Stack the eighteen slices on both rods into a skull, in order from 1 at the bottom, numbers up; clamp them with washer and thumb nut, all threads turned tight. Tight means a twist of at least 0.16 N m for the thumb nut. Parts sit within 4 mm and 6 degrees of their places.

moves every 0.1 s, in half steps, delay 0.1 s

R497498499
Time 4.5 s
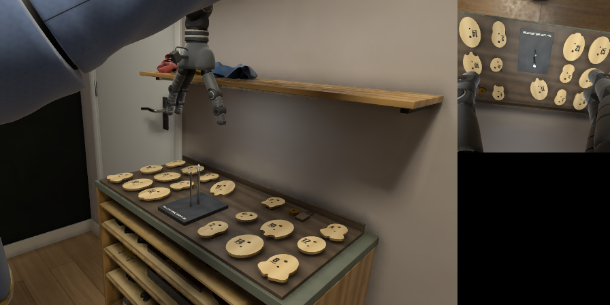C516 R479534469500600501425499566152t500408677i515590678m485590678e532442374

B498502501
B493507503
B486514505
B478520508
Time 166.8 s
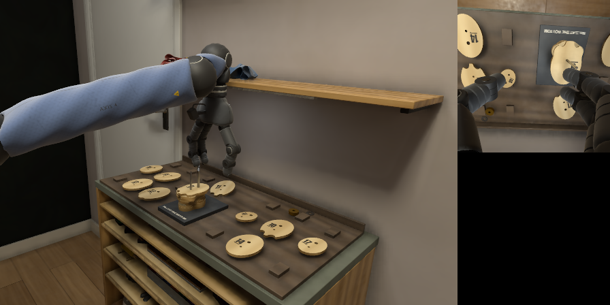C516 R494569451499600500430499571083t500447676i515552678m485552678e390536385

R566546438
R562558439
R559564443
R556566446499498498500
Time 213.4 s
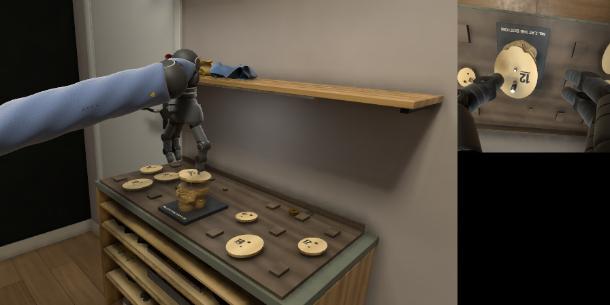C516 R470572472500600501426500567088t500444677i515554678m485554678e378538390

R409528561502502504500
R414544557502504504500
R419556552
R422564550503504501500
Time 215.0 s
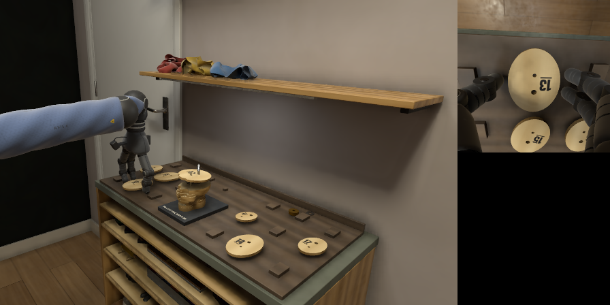C516 R428603501497600502430496572088t500444677i515554678m485554678e366543389

R499496503
R499496498499498498500
hold
hold
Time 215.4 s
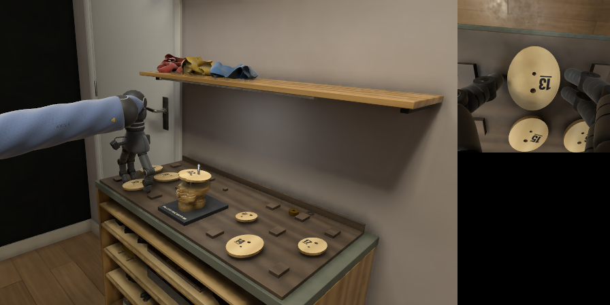C516 R428603502500600501428499570088t500444677i515554678m485554678e367542389

Rt500504500i500496500m500496500
Rt500505500i500495500m500495500
Rm500495500
Rt500505500i500495500m500495500
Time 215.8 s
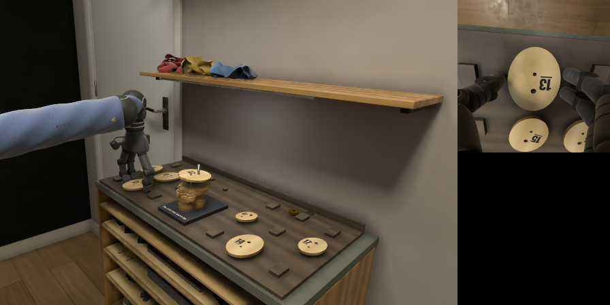C516 R428603502500600501428499570081t500448677i515551678m485551678e367542389

Rt500505500i500495500m500495500
Rt500505500i500495500m500495500
Rt500500499i500495500m500495500
Rt500502500i500498500m500498500
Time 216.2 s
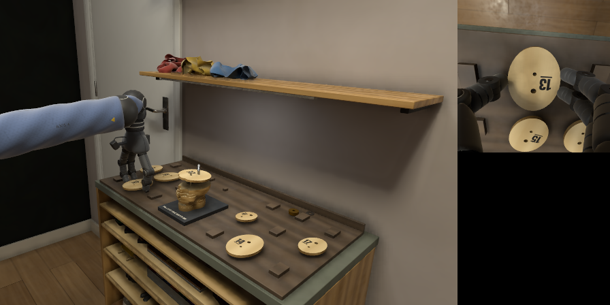C516 R428603502500600501428499570073t500451677i515547678m485547678e367542389

Rt500508499i500495499m500495499
Rt500515498i500492498m500492499
Rt500516498i500490499m500490499
Rt500516498i500489499m500489499
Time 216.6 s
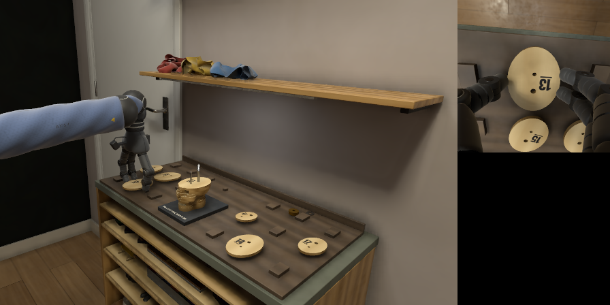C516 R428603502500600501428499570071t500452676i515546678m485546678e367542389

Rm500488499
hold
hold
R497480499
R499462498
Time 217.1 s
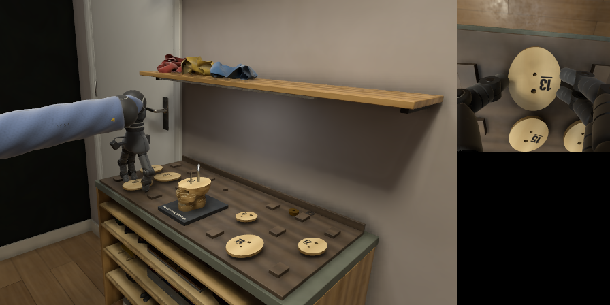C516 R428603502500600501428499570071t500453676i515546678m485546678e367542389

R507446492
R521438483
R539434470
R555434458
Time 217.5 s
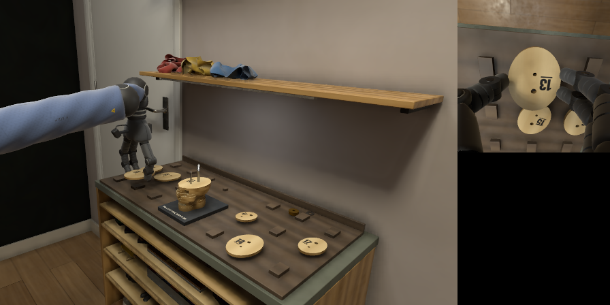C516 R431591499500600501428499570071t500453676i515546678m485546678e366542391

R564434452
R566434453
R566436453
R565438451
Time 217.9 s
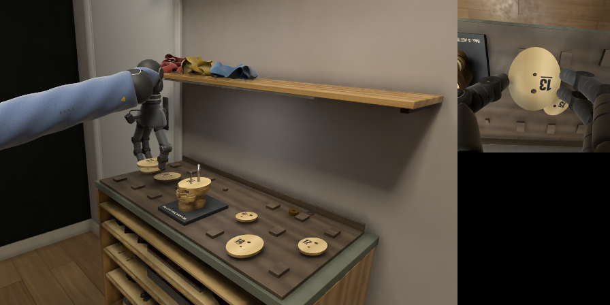C516 R445578489499600501428499570071t500453676i515546678m485546678e367541392

R565446451
R567458450
R571472449
R569482449
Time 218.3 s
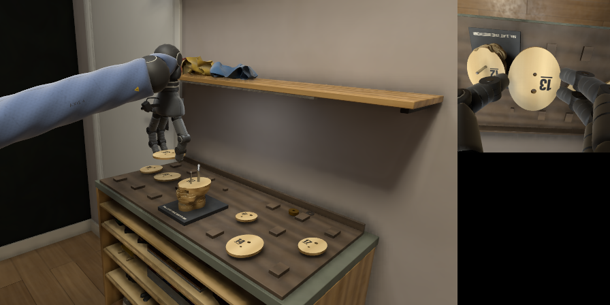C516 R460569479499600501428499570071t500453676i515546678m485546678e372538393

R564490452499502498500
R557494457
R547498464
R535502472
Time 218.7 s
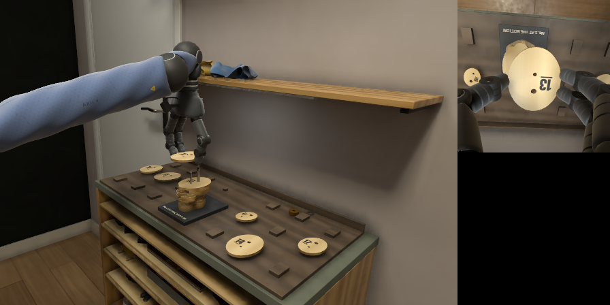C516 R474567469499600501429499570071t500453676i515546678m485546678e380537391

R520506482
R507508492
R499504498
R497500499
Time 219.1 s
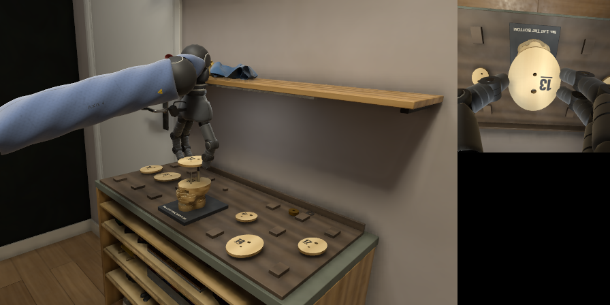C516 R478569466499600501429499570071t500453676i515546678m485546678e383537389

hold
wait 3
R497498499
R497502499
R497506499
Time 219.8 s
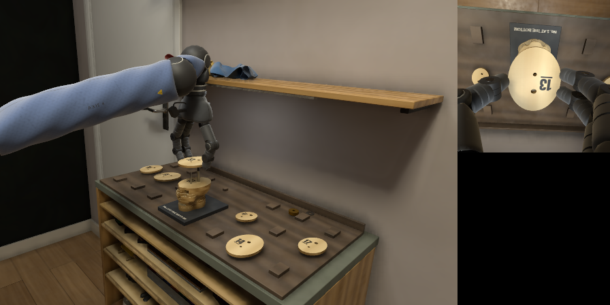C516 R478570466500600501429499570071t500453676i515546678m485546678e383537389

R497508499
R496506497
hold
R497498499
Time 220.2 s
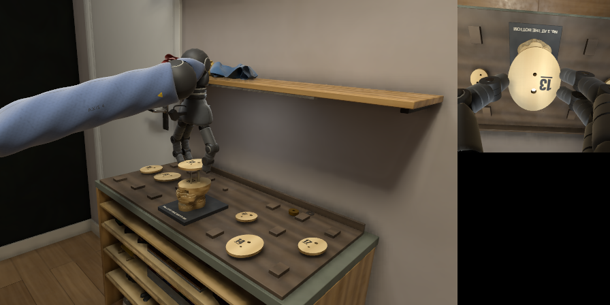C516 R478572466500600501429499570071t500453676i515546678m485546678e383537388

hold
hold
R497506499
R497514499
R497520499
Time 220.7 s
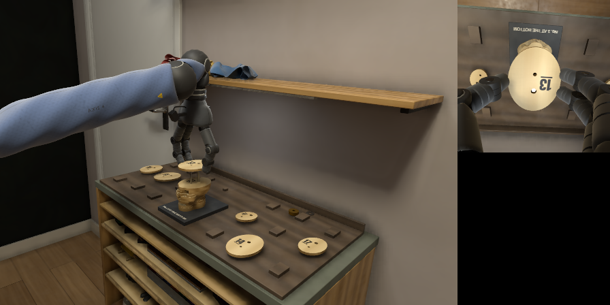C516 R478573466500600501429499570071t500453676i515546678m485546678e383537387

R497520499
R497528499
R497534499
R497530499
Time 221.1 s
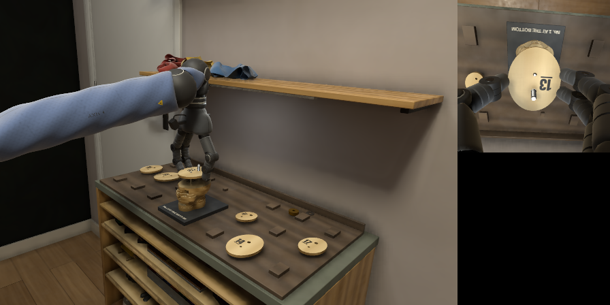C516 R478579466500600501429499570071t500453676i515546678m485546678e384539385

R497520499
R497508499
hold
hold
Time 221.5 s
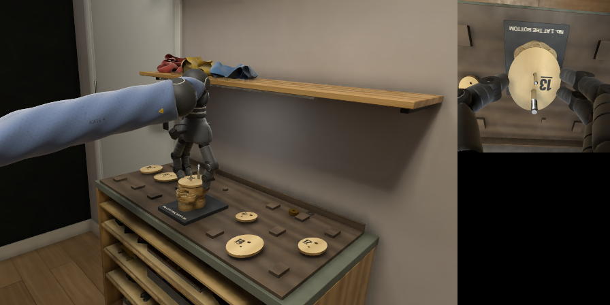C516 R479584466500600501429499570071t500453676i515546678m485546678e384539383

Rt500511499i500491499m500490499
Rt500504500i500497500m500497500
Rt500499500i500501500m500501500
Rt500498500i500502500m500502500
Rt500497500i500503500m500503500
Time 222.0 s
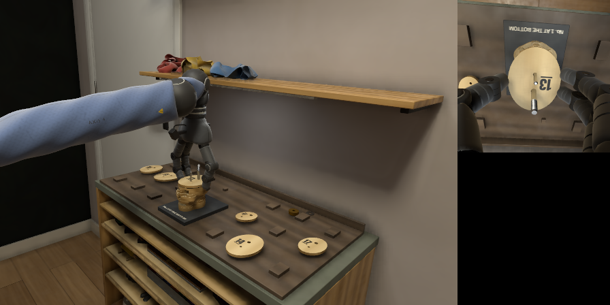C516 R478584466500600501429499570073t500452677i515547678m485548678e384540383

Rt500496500i500504500m500504500
Rt500494500i500506500m500506500
Rt500496500i500504500m500504500
hold
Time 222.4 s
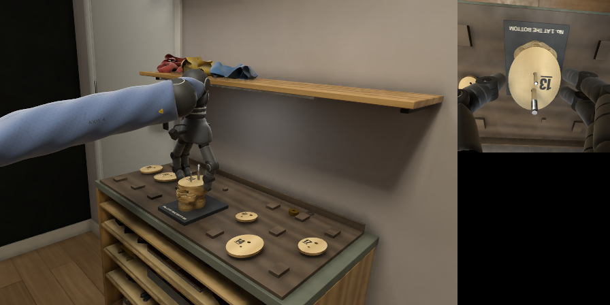C516 R479584466500600501429499570083t500447677i515552678m485552678e384540383

hold
R496494500
R496478500
R497460499
R498440501
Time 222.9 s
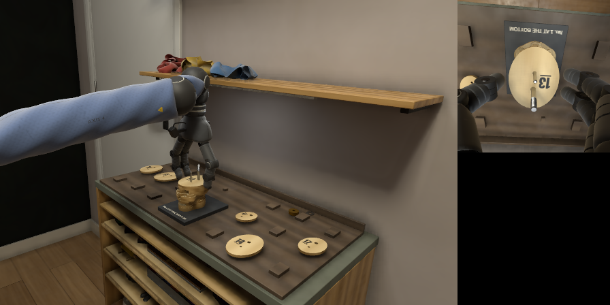C516 R478581466500600501429499570085t500446677i515553678m485553678e384539383

R497430499
R503436492
R509452482
R524474462e516488506
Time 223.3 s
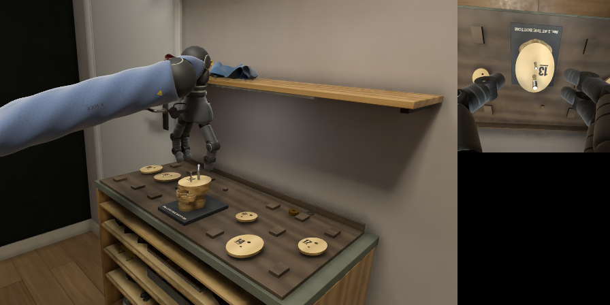C516 R479570465500600502429499570085t500446677i515553678m485553678e383537388

R537492443
R549504426498500501500
R555510416
R557522415
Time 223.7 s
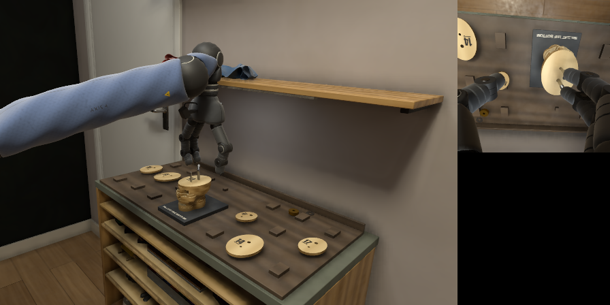C516 R488568452499600501429499570085t500446677i515553678m485553678e385537387

R554536419
R550548423
R547556427499500498500
R544560430
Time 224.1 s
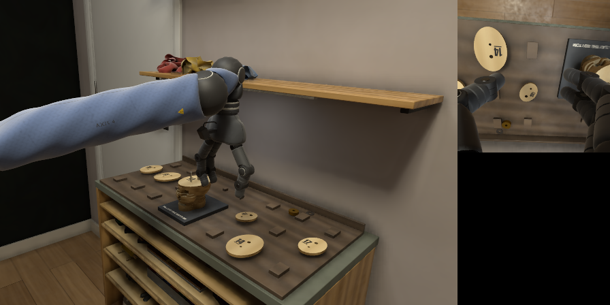C516 R500577435499600501429499570085t500446677i515553678m485553678e391539378

R545560432499500498500
R541554438499500498500
R534548446
R524540458
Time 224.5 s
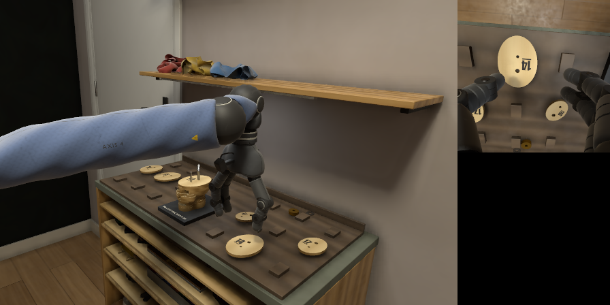C516 R510591421499600500429499570085t500446677i515553678m485553678e397541367

R517532470499500498500
R507524483
R501516493
R499506498
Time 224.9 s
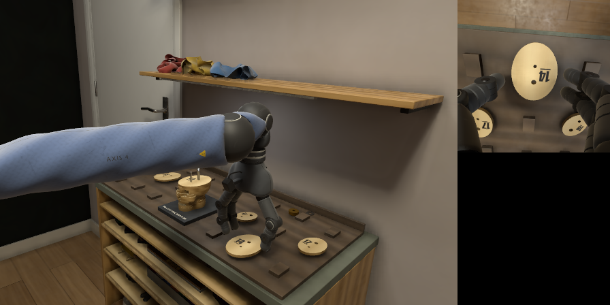C516 R513598415499600499429500570085t500446677i515553678m485553678e401541361

R499498498
hold
hold
R492500497
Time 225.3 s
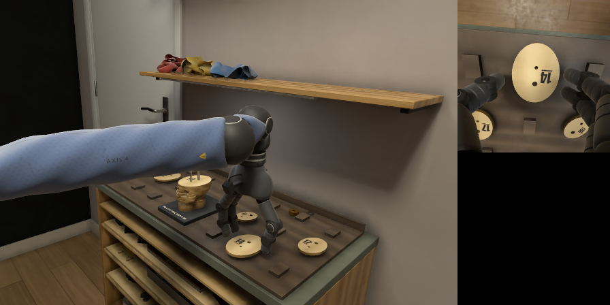C516 R513599415500600499429500570085t500446677i515553678m485553678e401541360

R488504494502502499500
R489506496
R495508498
R497510499
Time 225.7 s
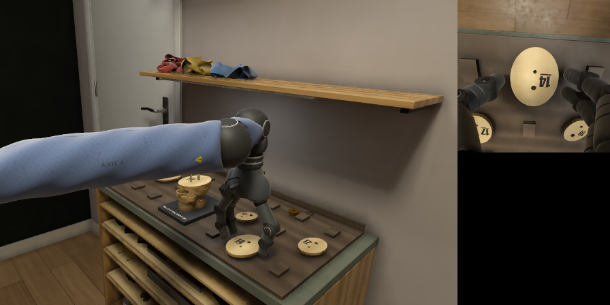C516 R512600415500600500429500571085t500446677i515553678m485553678e399543359

R497508499
hold
hold
hold
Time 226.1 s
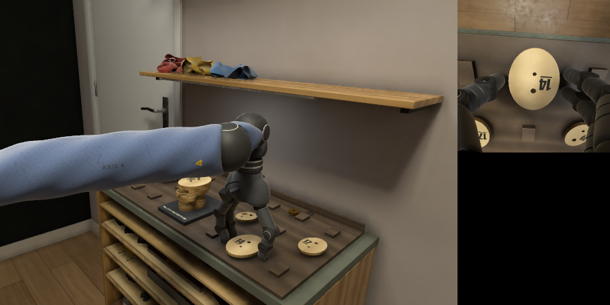C516 R512602415500600500429500571085t500446677i515553678m485553678e399543358

Rt500505500i500495500m500495500
hold
Rt500505500
Rt500505500i500495500m500495500
Rt500505500i500495500m500495500
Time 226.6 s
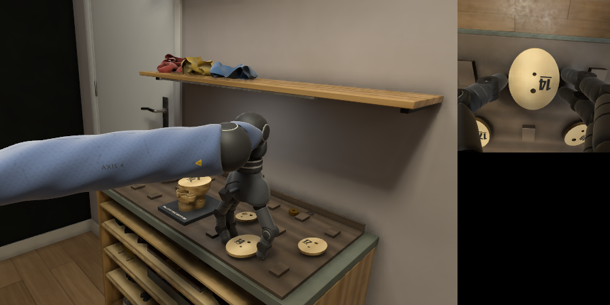C516 R512602415500600500429500571076t500450677i515549678m485549678e399543358

Rt500505500i500495500m500495500
Rt500501500i500499500m500499500
Rt500506499i500496499m500496499
Rt500511498i500492499m500492499
Rt500515497i500489498m500489498
hold
Rt500515498i500488499m500488499
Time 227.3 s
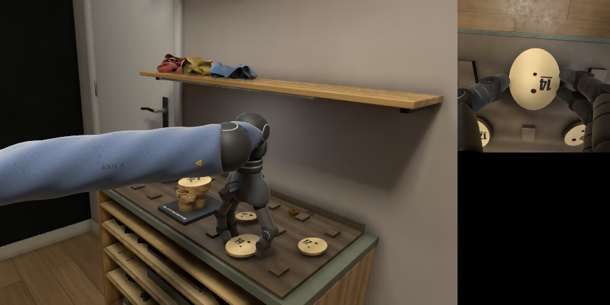C516 R512602415500600500429500571070t500454676i515546678m485546678e399543358

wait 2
R497478499
R495456503
R485438520
R471430541
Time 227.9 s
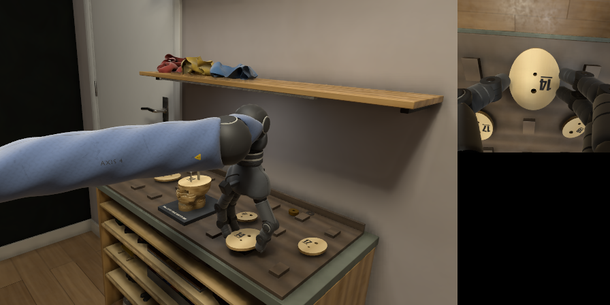C516 R512597415500600500429500571069t500454676i515545678m485545678e399543360

R460424559
R451424570
R447426574
R447428574
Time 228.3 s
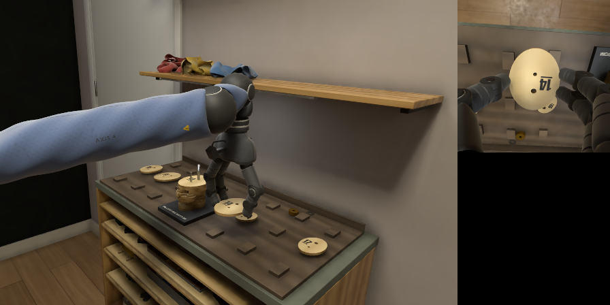C516 R503582428500600501429500571069t500454676i515545678m485545678e394541371

R449436573
R447444579500498500500
R444458578
R444472578
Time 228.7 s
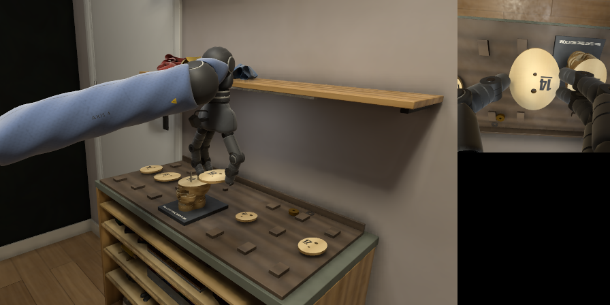C516 R493570445501600500429500570069t500454676i515545678m485545678e388538381

R447484574
R449494571
R457498558
R466500545
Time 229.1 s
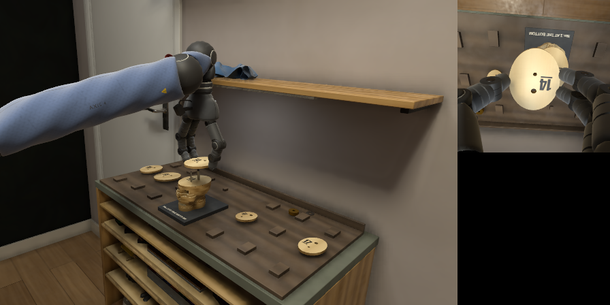C516 R482567460501600500429501570069t500454676i515545678m485545678e385537387

R477506526
R488510512
R495506503
hold
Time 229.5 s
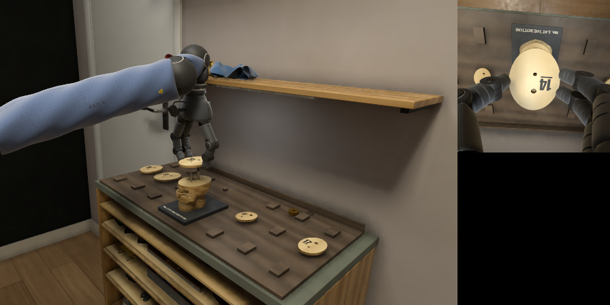C516 R479570466501600500429501570069t500454676i515545678m485545678e383536389

hold
hold
R496496500500498500500
R496498500
R496502500500498500500
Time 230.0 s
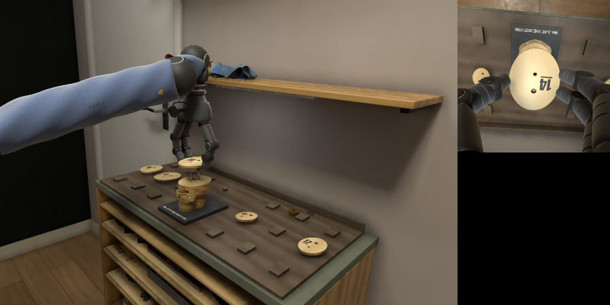C516 R478570466500600500428500570069t500454676i515545678m485545678e383536389

R497506499
R497506499
R497504499
R497502499
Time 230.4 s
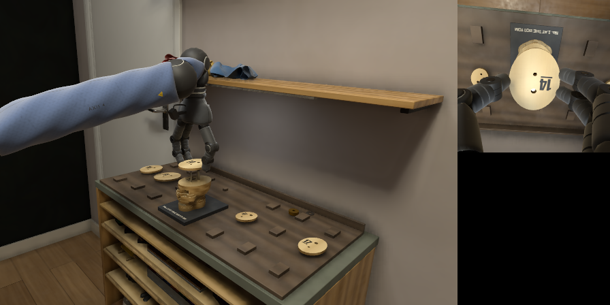C516 R478571466500600500428500569069t500454676i515545678m485545678e383537388

hold
hold
hold
R496504500
R496512500
